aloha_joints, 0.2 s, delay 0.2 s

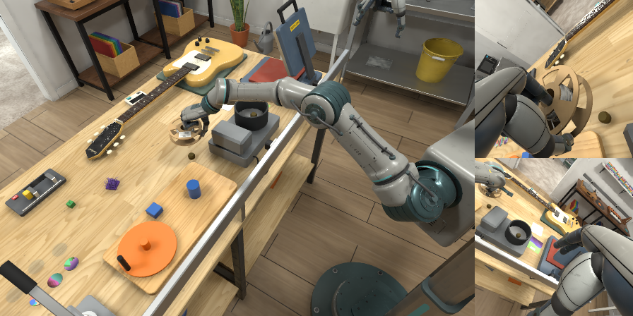R joints 149 28 86 85 81 108 -171, 433 0 1378, 0 0 -100, 94 33 0, 93, tips 15 -10 122, 24 103 119, 6 105 123, -8 32 79, -18 32 70. L joints 125 12 -13 58 -29 -41 62, 704 472 1031, -2 20 -98, -72 -68 -12, 21, tips 15 -14 122, 16 -67 123, 7 -33 70, -8 -29 64, -17 -31 56. Torso joints 824. Camera -66 728 1782, 58 -32 -75, -53 -85 -4
[2.186, 0.204, -0.223, 1.011, -0.502, -0.723, 1.085, 0.23, 0.015, -0.014, 0.122, 0.016, -0.067, 0.123, 0.007, -0.033, 0.070, -0.008, -0.029, 0.064, -0.017, -0.031, 0.056, 2.593, 0.482, 1.505, 1.484, 1.420, 1.884, -2.990, 1.00, 0.015, -0.010, 0.122, 0.024, 0.103, 0.119, 0.006, 0.105, 0.123, -0.008, 0.032, 0.079, -0.018, 0.032, 0.070, 0.824]

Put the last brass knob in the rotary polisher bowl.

[2.101, 0.474, -0.006, 0.845, -0.566, -0.572, 0.573, 0.06, 0.017, -0.027, 0.120, 0.017, -0.056, 0.121, 0.007, -0.032, 0.070, -0.008, -0.029, 0.063, -0.017, -0.031, 0.057, 2.594, 0.482, 1.505, 1.484, 1.420, 1.886, -2.991, 1.00, 0.015, -0.010, 0.122, 0.024, 0.103, 0.119, 0.005, 0.105, 0.123, -0.009, 0.031, 0.079, -0.018, 0.033, 0.070, 0.824]
